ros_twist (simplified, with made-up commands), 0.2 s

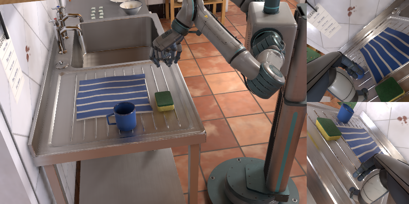R 460 82 959, 0 -2 -100, 79 61 -1, 23, tips 15 28 122, 24 67 123, 6 67 123, -9 31 78, -18 32 70. L 460 336 1103, -1 0 -100, -95 -32 1, 32, tips 15 -22 122, 23 -69 123, 6 -69 123, -8 -32 78, -19 -32 71. Camera 295 1423 1720, 16 -79 -59, -99 -15 -5

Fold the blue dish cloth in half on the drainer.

right_twist: {linear: {x: 0.219, y: 0.077, z: 0.040}, angular: {x: 0.08, y: 0.02, z: -0.64}}
right_gripper: {position: 0.026}
right_thumb: {thumb_x: 0.000, thumb_y: 0.000, thumb_z: 0.000}
right_index: {index_x: 0.000, index_y: 0.000, index_z: 0.000}
right_middle: {middle_x: 0.000, middle_y: 0.000, middle_z: 0.000}
right_ring: {ring_x: 0.000, ring_y: 0.000, ring_z: 0.000}
right_little: {little_x: 0.000, little_y: 0.000, little_z: 0.000}
left_twist: {linear: {x: 0.111, y: 0.030, z: -0.196}, angular: {x: 0.01, y: 0.02, z: -0.08}}
left_gripper: {position: 0.024}
left_thumb: {thumb_x: 0.000, thumb_y: -0.017, thumb_z: -0.010}
left_index: {index_x: 0.000, index_y: 0.028, index_z: -0.005}
left_middle: {middle_x: 0.000, middle_y: 0.021, middle_z: -0.005}
left_ring: {ring_x: 0.000, ring_y: 0.005, ring_z: -0.009}
left_little: {little_x: 0.000, little_y: 0.000, little_z: 0.000}
